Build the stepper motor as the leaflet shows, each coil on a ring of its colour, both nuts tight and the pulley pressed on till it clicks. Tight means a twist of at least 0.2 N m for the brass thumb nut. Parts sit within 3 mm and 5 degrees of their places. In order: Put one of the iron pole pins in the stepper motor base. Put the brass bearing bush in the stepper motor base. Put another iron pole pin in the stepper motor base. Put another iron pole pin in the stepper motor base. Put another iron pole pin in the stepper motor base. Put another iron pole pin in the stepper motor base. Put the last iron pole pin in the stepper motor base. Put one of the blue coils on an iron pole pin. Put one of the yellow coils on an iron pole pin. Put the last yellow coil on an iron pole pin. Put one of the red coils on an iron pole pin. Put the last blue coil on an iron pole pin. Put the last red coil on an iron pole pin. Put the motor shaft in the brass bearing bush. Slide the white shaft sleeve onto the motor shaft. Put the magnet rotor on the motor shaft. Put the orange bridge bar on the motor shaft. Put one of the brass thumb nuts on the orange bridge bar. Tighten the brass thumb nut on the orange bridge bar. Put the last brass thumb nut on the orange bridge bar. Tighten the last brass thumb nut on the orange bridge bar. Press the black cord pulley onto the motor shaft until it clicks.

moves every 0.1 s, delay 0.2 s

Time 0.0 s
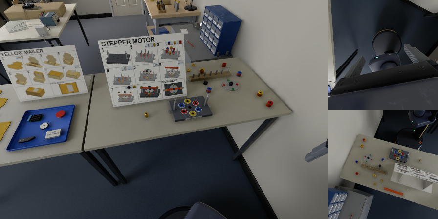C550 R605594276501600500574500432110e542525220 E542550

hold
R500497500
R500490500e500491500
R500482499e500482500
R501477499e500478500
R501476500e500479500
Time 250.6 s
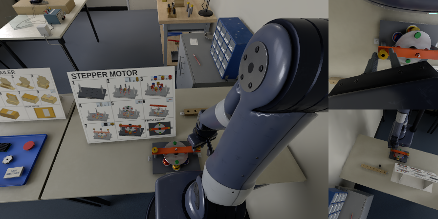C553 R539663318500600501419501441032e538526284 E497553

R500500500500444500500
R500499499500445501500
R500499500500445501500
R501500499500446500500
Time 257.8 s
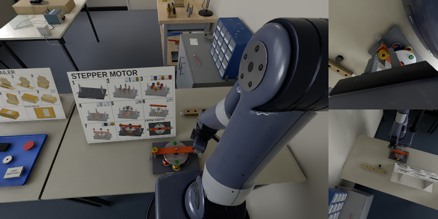C553 R539663318500600500479500402032e537526285 E497553

R501500500500444501500
R501500499500445501500
R500500499500445500500
R500500500500445500500
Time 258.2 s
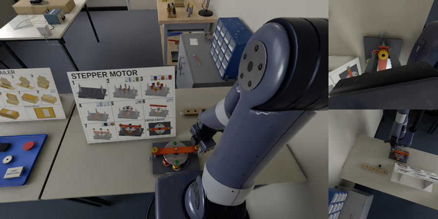C553 R539663318499600500558500419032e538526285 E497553

R500500500500444501500
R501499500500445501500
R501499500500445500500
R501500500500444500500
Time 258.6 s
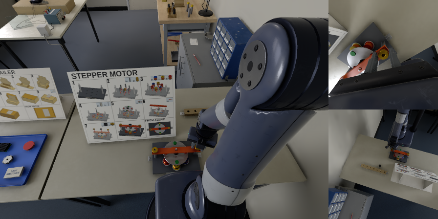C553 R539663318499600500599501488032e538526285 E497553

R500500499500445500500
R500500499500444501500
R500500500500444501500
R501500500500445500500
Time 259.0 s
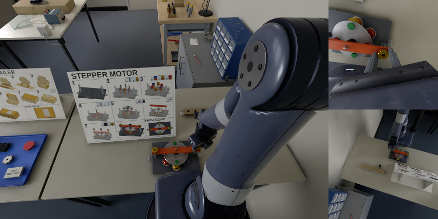C553 R539663318500600500575500566032e538526285 E497553

R501500500500445500500
R500500500500446500500
R500500500500446500500
R501499500500445501500
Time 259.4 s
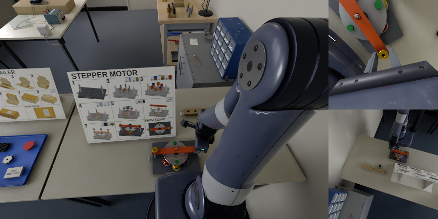C553 R539663318500600500502500600032e537526285 E497553

R501499500500445501500
R501500500500444500500
R500500499500446500500
R500500499500449501500
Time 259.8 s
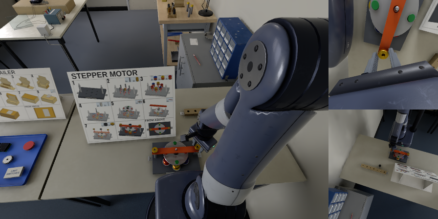C553 R540663318501600500427501568032e537526285 E497553

R500500500500467501500
hold
hold
R501499500500500500488
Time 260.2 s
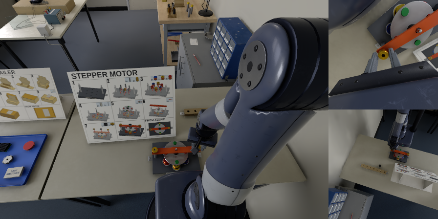C553 R539663318500600500403500525032e537526285 E497553

hold
hold
hold
R500500499500504500500
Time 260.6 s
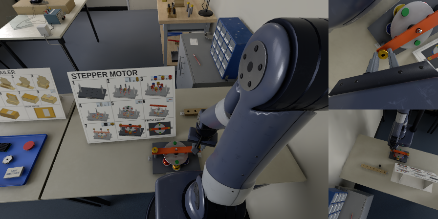C553 R540663318500600500403500525025e538526285 E497553

R500500499500523500492
R500500499500544499500
R500500499500554499500
R500500499500556500500
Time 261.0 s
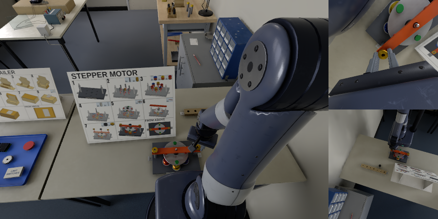C553 R539663318500600500417500556025e537526285 E497553

R500500499500556500500
R500500499500555499500
R500500499500556500500
R500500499500555500500
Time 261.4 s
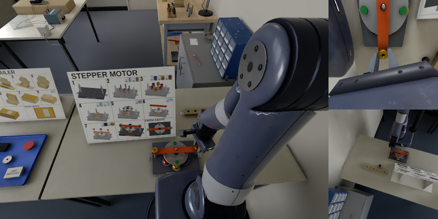C553 R539663318501600500486500599025e537526285 E497553

R500500499500556500500
R500500499500555500500
R500500500500556500500
R500500500500555500500
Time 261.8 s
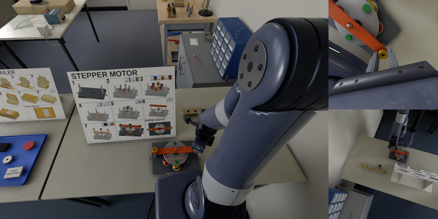C553 R539663318500600500564500577025e538526285 E497553

R500500500500556500500
R500500500500555500500
R500500500500554500500
R500500500499555499500
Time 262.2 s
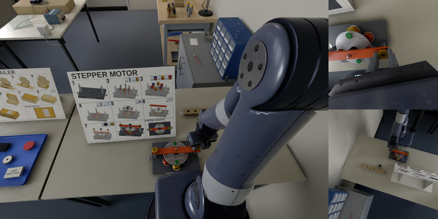C553 R539663318499600500600501504025e538526285 E497553

R500500500499556499500
R500500500500556500500
R500500500501556500500
R500500500500554499500
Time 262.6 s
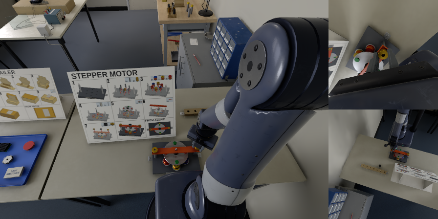C553 R539663318499600500570500428025e538526285 E497553

R500500500500555499500
R501500500500556500500
R501500500500555500500
R501500500500555499500
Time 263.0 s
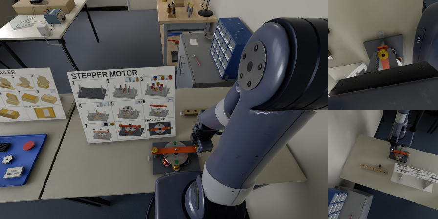C553 R539663318500600500495500400025e538526285 E497553

R501500500500555499500
R501500500500555500500
R501500500500555500500
R501500499500551499510
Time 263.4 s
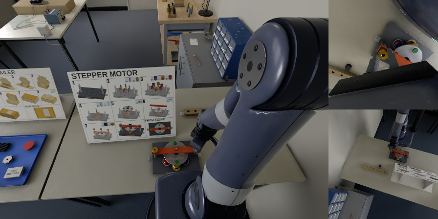C553 R540663318500600500422500437025e538526285 E497553

R501500499500532499507
hold
R500500500
R500500500500500500500
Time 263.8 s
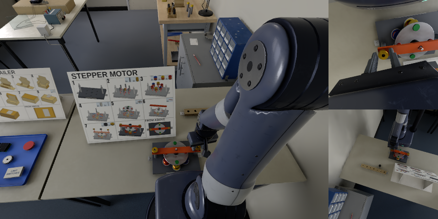C553 R540663318500600500402500481032e538526285 E497553

hold
hold
R500500500500477500500
R500500500500454500500
R500500500500444501500
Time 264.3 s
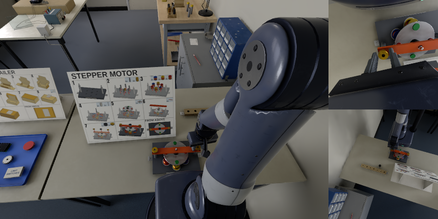C553 R539663318500600500405501469032e537526285 E497553

R501500500500444501500
R501500500500446501500
R500499500500445500500
R500499500500445500500
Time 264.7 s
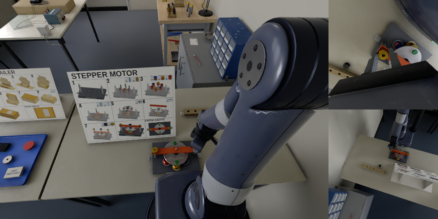C553 R540663318500600500460500409032e538527285 E497553

R500500499500444501500
R501500499500444501500
R501500500500445501500
R500500500500445500500
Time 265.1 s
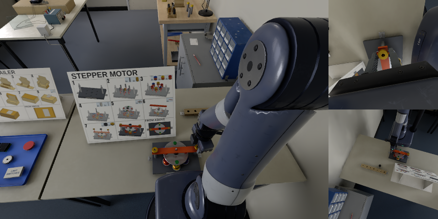C553 R539663318500600500540500408032e538526285 E497553

R500500500500445500500
R500500500500445500500
R501500500500444501500
R501499499500445501500
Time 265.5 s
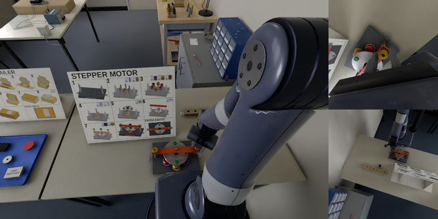C553 R539663318500600500595500468032e538527285 E497553

R500499499500445500500
R500500500500445500500
R500500500500444500500
R501500500500445500500
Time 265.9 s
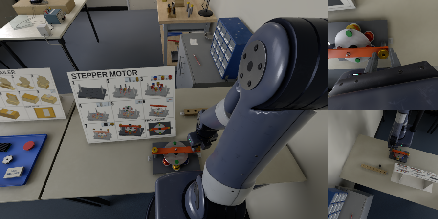C553 R539663318500600500587500549032e538527285 E497553

R501500500500445500500
R501500500500444501500
R500500500500444501500
R500500499500446500500
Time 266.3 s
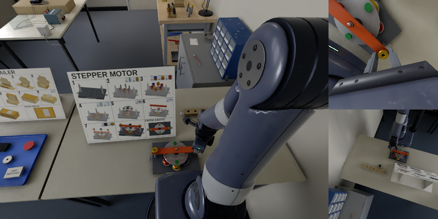C553 R540663318500600500522500598032e538527285 E497553

R500500500500445500500
R501499500500445500500
R501499500500445500500
R500500499500445501500
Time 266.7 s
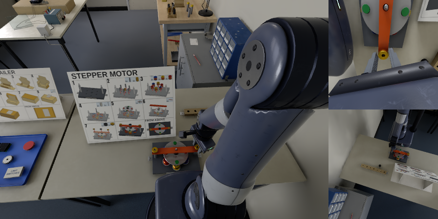C553 R540663318501600500443501582032e537527285 E497553

R500500500500448501500
R501500500500469500500
R501500500500489500500
hold
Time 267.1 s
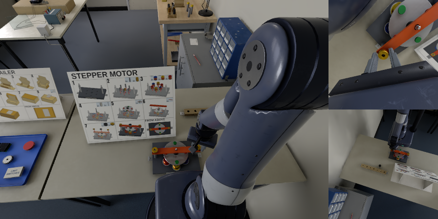C553 R540663318501600500404501527032e537527285 E497553

R500500500500500500488
hold
hold
hold
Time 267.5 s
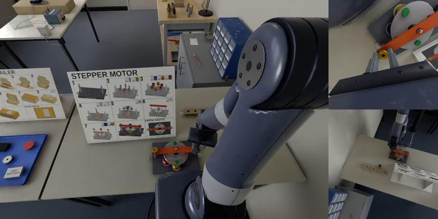C553 R539663318501600500403501525026e537527285 E497553

R501499500500504500500
R501499500500523500492
R501499500500544500500
R501499500500554500500
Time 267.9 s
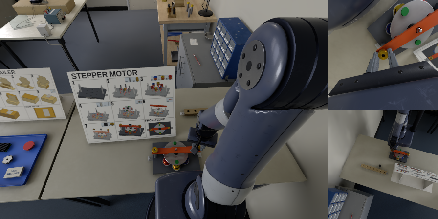C553 R540663318500600500408500539025e538527285 E497553

R501499500500556499500
R501499500500556499500
R501499500500555499500
R501499499500554499500
